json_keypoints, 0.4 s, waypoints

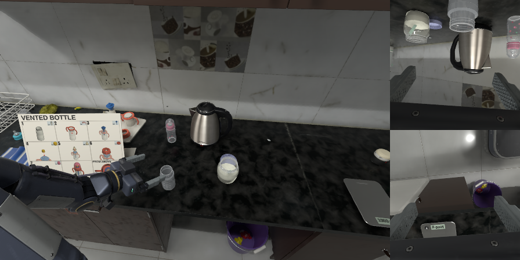R 182 -567 278, 0 0 -100, 0 100 0, 110. L 415 207 204, 73 -56 -40, 62 78 3, 110. Base. Head 7 43. Camera 53 10 738, 73 9 -68, 12 -99 0
{"right": {"points": [182.7, -566.9, 397.8, 182.4, -631.7, 277.7, 182.4, -501.7, 277.9]}, "left": {"points": [327.8, 274.1, 251.6, 455.2, 257.7, 205.5, 374.5, 155.9, 202.1]}, "base": [0.0, 0.0, 0.000], "head": [0.122, 0.751]}

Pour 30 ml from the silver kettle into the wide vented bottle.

{"right": {"points": [183.2, -567.2, 397.5, 183.0, -632.1, 277.4, 183.0, -502.1, 277.5]}, "left": {"points": [323.5, 277.2, 252.3, 451.1, 260.3, 207.2, 371.3, 157.7, 207.0]}, "base": [0.0, -0.1, 0.000]}
